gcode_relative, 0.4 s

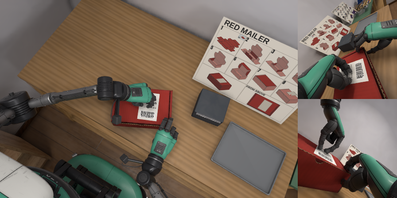R 460 -182 69, 75 6 -66, 65 6 75, 32, tips 15 23 125, 24 69 125, 7 71 126, -10 40 66, -22 39 60. L 488 -70 91, 8 -8 -99, -63 77 -11, 10, tips 11 -34 124, 24 -58 125, 6 -59 125, -10 -40 66, -21 -39 59. Base. Camera 234 -216 960, 30 16 -94, 49 -87 2

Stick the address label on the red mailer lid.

T1 G91 G1 X-1.0 Y-0.8 Z5.8 A0.0 B0.0 C0.0 S16.9
T1 M100 (thumb) -0.2 1.0 -0.6
T1 M100 (middle) -0.7 -1.1 0.0
T2 G91 G1 X-36.4 Y-14.1 Z9.1 A0.0 B0.0 C0.0 S18.0
T2 M100 (thumb) 3.0 3.7 -0.3
T2 M100 (index) -0.2 -5.0 -0.6
T2 M100 (middle) -0.1 -5.4 -0.5
